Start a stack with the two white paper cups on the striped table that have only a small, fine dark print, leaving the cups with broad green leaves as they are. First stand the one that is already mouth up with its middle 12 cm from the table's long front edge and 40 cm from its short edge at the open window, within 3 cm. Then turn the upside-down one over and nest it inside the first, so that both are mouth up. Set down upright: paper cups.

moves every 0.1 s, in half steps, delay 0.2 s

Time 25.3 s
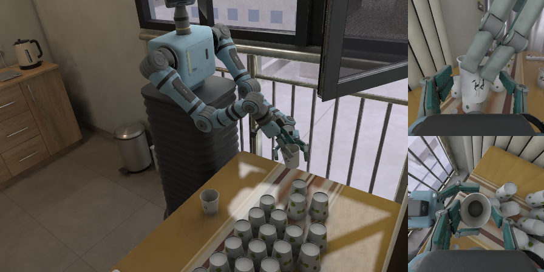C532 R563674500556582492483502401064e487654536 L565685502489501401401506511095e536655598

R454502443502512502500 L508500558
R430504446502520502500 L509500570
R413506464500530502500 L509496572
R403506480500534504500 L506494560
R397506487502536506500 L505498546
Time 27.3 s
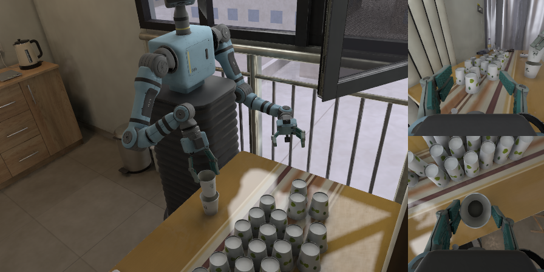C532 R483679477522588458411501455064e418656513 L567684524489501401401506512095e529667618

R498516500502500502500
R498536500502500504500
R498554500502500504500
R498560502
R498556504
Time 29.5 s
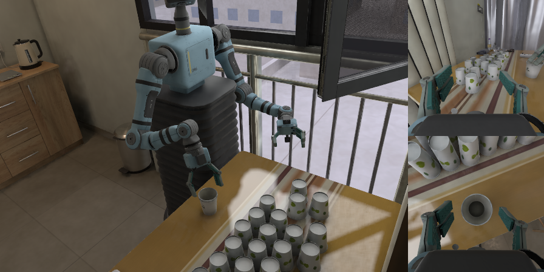C532 R482695478521588458411500455094e418664525 L568684524489501401401506512095e529667618

R493430514496500498500
R495448510498500498500
R496466506
R498484502500500500500
hold
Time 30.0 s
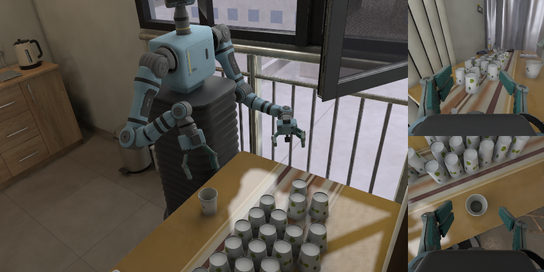C532 R480679482523586454411500455093e415658517 L568684524488500401401506512095e529667618

hold
hold
hold
hold
hold
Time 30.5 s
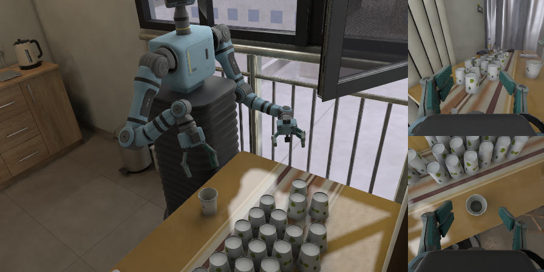C532 R480677482523586454411500455093e415657515 L568684524489501401401506511095e529667618

hold
hold
hold
hold
hold
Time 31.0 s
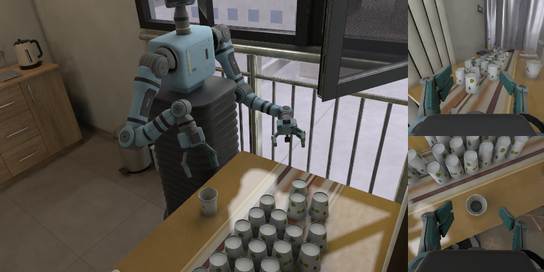C532 R480677482523586454411500455093e415657515 L568684524489501401401506511095e529667617

done
